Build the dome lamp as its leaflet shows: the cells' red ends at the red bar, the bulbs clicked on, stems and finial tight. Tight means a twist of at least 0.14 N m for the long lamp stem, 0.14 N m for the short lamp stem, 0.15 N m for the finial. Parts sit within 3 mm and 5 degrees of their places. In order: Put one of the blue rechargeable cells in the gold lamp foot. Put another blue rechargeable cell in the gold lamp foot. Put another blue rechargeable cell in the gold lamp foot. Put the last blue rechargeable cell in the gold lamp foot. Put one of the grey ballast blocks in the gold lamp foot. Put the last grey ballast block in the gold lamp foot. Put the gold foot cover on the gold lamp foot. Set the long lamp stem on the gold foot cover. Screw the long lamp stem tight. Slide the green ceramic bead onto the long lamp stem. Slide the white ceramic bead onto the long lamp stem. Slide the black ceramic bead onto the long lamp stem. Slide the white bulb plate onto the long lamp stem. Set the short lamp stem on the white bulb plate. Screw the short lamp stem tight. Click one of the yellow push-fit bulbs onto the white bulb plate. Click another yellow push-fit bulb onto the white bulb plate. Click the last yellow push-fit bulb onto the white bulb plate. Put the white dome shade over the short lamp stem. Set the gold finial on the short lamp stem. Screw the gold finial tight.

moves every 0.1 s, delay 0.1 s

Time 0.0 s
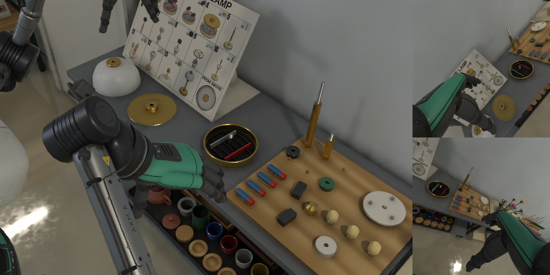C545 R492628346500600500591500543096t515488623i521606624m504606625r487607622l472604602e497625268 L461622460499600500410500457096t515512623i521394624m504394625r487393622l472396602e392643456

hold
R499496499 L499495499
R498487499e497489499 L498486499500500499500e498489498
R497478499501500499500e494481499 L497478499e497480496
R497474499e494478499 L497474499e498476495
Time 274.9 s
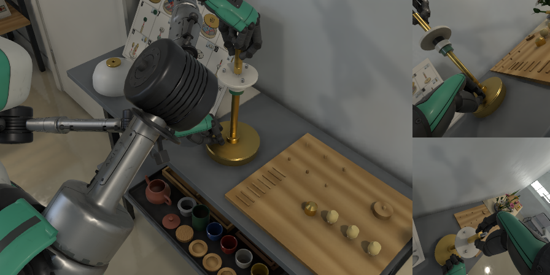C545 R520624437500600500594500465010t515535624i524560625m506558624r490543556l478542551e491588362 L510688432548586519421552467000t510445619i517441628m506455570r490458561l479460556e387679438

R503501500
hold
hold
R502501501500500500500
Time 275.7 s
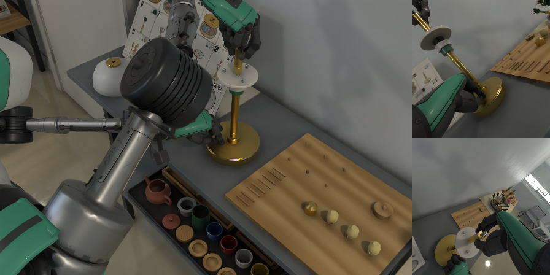C545 R520624437501600500592499461009t515535624i525560625m506558624r490543556l478542551e491589363 L510688432548586519421552467000t510445619i517441628m506455570r490458561l479460556e387679438

R504501501499491502500t500502500i500499500m500499500
R504502500499474502500t500499500i500501500m500501500
R504502500499456502500t500499500i500502500m500502500
R503502500500447502500t500499499i500502500m500503500e532493452
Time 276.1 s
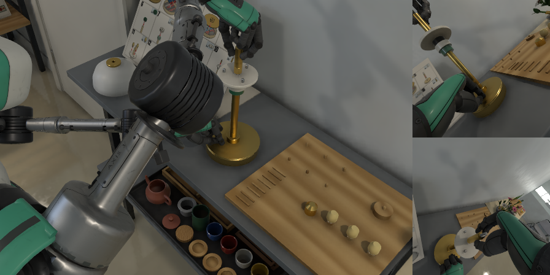C545 R520624437500600499599500487012t515532625i525561625m506558624r490543556l478542551e494587358 L510688432548585519421552467000t510445619i517441628m506455570r490458561l479460556e387679438

R502502501500446502500i500502500m500503500
R501502503500446502500
R501502503500445502500e529518465
R502502503501445501500
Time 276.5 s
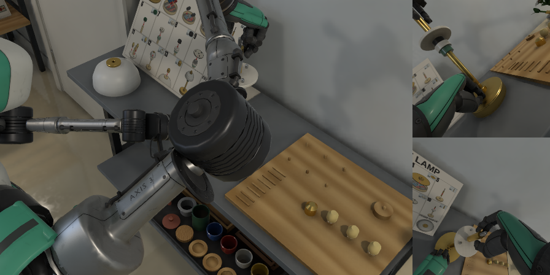C545 R521624436500600498579501561016t515532624i525564626m506561624r490543556l478542551e508588340 L510688432548586520421552467000t510446619i517441627m506455570r490458561l479460556e387679438

R502501503501446502500
R502502503500446502500e516526494
R503501503501445502500
R502501503501446502500
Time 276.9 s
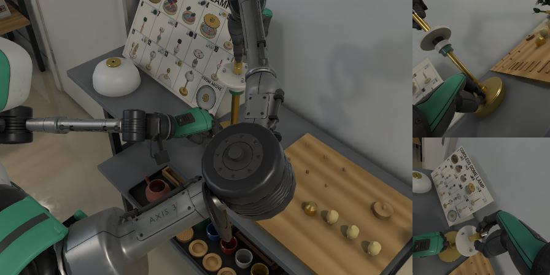C545 R521624436500600498500502600016t515532624i525564626m506562624r490543556l478542551e518600334 L510688432548586520421552467000t510446619i517441627m506455570r490458561l479460556e387678438

R502502503501448502500
R502501504501452501500m500499500e489510538
R502501504500458501500e480503543
R502501503500467501500
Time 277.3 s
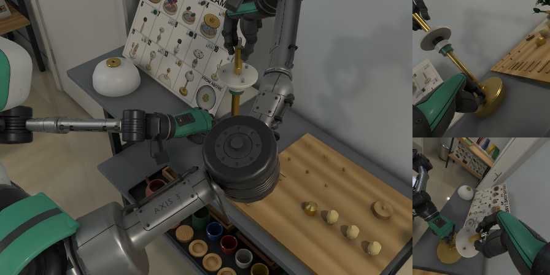C545 R521624437500600500434500575016t515532624i525564625m506562624r490543556l478542551e513606350 L510688432548586520421552467000t510445619i517441628m506455570r490458561l479460556e387679438

R502502502500482500500m500499500
hold
hold
R503502502
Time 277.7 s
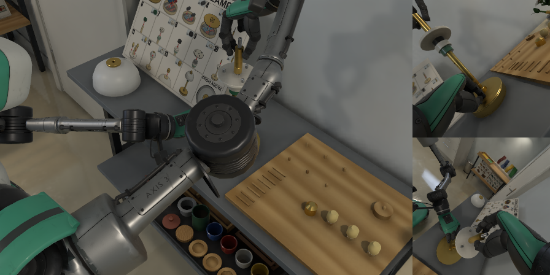C545 R521624437500600500423500564016t515532624i525564625m506561625r490543556l478542551e510606356 L510688432548586520421552467000t510446619i517441627m506455570r490458561l479460556e387678438

hold
hold
Rt500499501i499498500m500500501r500498507l501498506
R503502502500502500500t500503501i499495500m500496501r500497510l501497509
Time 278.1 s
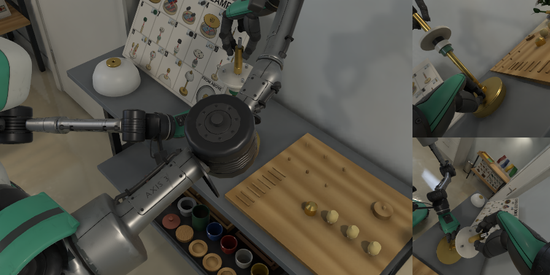C545 R521624437500600500423500564016t515531624i524563625m506561625r490542557l478541552e510606356 L510688432548586520421552467000t510445619i517441628m506455570r490458561l479460556e387678438

R503502502500507501500i499495500
R503502501500514501500t500505500i500494500m500499500
R503502501499527500500t500504499i500498500m500498499
R503502501500540499500t501509497i499496498m500495497r500501499l500501499e518493457
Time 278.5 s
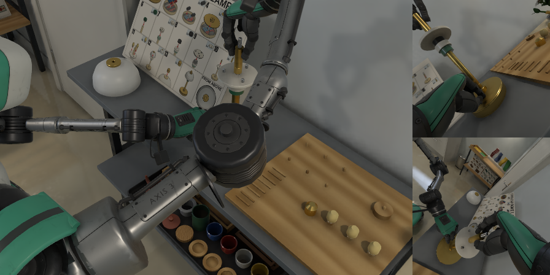C545 R521624437500600499440501580012t514533625i525560626m506560626r490540566l479539559e515606348 L510688432548586519421552467000t510445619i517441628m506455570r490458561l479460556e387678438

R503502500501548500500t502514495i498493497m500491496r500500497l501500497
R502502500501551500500t503516495i498492497
R502501501500551500500t502514495i498491497m499491496r500500497l501500497e497478476
R502501501500551500500r500500497l501500497
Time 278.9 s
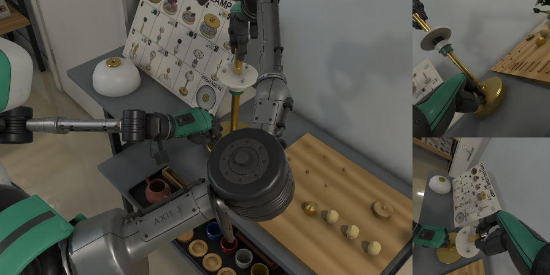C545 R521624437500600499509501600010t515535624i524560626m506560625r490540563l479539557e517599333 L510688432548586519421552467000t510445619i517441628m506455570r490458561l479460556e387679438

R501501501501552499500
R502501501500552499500r500500497l500500498e480473511
R502501502500552499500
R502501502500552499500r500501497l500501498
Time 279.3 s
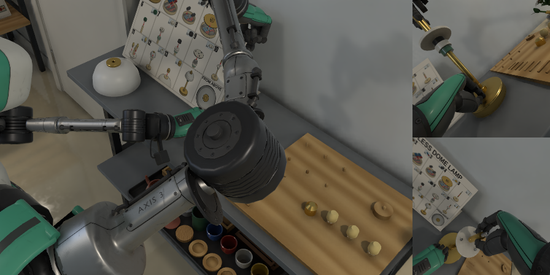C545 R520624437499600500570501571009t515535624i524560626m506559625r490540560l479539554e512591334 L510688432548586520421552467000t510445619i517441628m506455570r490458561l479460556e387679438

R502501502500552499500t502512496m500493497e470485537
R502500502499551499500t502511496i498492497m500494497r500501498
R502500501499540499500t501509497i498493498m500496498l500501499
R502500501500526499500r500501499
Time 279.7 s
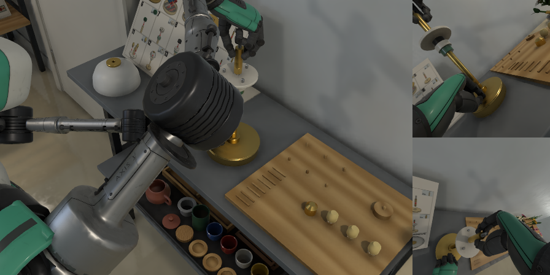C545 R520625437500600500600500498010t515534624i524560625m506558625r490541557l479540552e498586353 L510688432548586519421552467000t510445619i517441628m506455570r490458561l479460556e387679438

R502500501500518500500t501510497
R502500501500517500500r499501499l500501499
R502500501500517500500t501512496m500495498r499501499e487504517
R502500501499516500500t501513496i498492497
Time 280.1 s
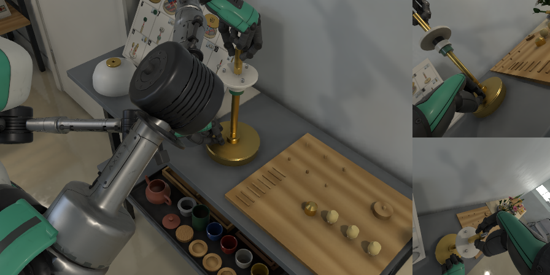C545 R520625437500600500597500474010t515534624i524560626m506558625r490542556l478541551e494587359 L510688432548586519421552467000t510445619i517441628m506455570r490458561l479460556e387679438

R502500501499511500500t501515495i498491496m500494497r500501499
hold
Rm500494498
hold
